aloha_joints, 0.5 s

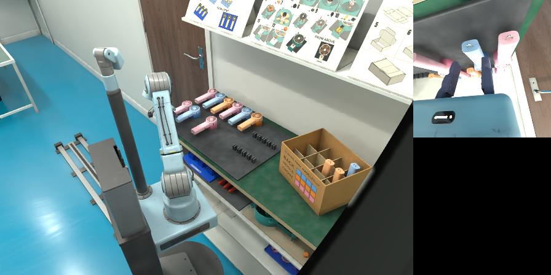R joints -74 36 7 95 -58 55 83, 251 547 98, 46 10 -88, -21 98 0, 41. Torso joints 448. Base. Camera -178 -881 1085, 32 71 -63, 89 -46 -7
[-1.293, 0.621, 0.128, 1.657, -1.008, 0.956, 1.442, 0.57, 0.448, 0.000, 0.000, 0.000]

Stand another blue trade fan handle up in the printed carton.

[-1.540, 0.698, -0.124, 1.771, -1.384, 0.882, 1.925, 0.72, 0.448, 0.000, 0.000, 0.000]
